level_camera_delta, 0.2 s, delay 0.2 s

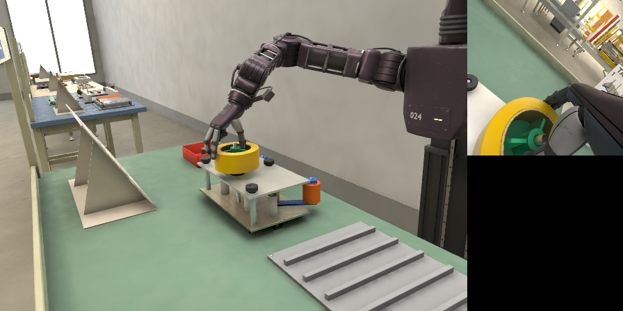R -32 273 904, 3 100 0, -89 3 -46, 68, tips 13 1 104, 20 82 106, 5 81 106, -9 36 47, -18 35 42. Base. Camera 445, -2 30 95, 100 7 0

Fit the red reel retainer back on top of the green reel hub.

R501440523500496501512t501487499i500507498m501509499r500497508l501498506
